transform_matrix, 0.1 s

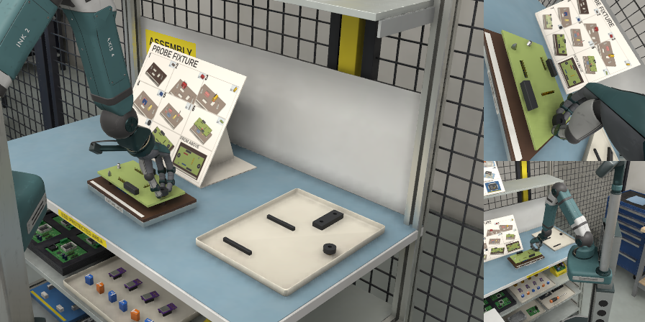R 419 -276 915, -8 -19 -98, 92 -38 0, 18, tips 15 28 124, 24 62 126, 7 60 125. Base. Camera -905 -449 1608, 91 -1 -42, 0 -100 1
matrix: 0.375 0.924 -0.076 0.419 0.903 -0.383 -0.193 -0.276 -0.208 0.003 -0.978 0.915; gripper: 0.018; thumb: 0.015 0.028 0.124; index: 0.024 0.062 0.126; middle: 0.007 0.060 0.125
base: 0.000 0.000 0.000

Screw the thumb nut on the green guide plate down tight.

matrix: 0.429 0.901 -0.068 0.418 0.888 -0.435 -0.153 -0.275 -0.167 0.005 -0.986 0.915; gripper: 0.003; thumb: 0.018 0.055 0.114; index: 0.021 0.046 0.120; middle: 0.006 0.048 0.119
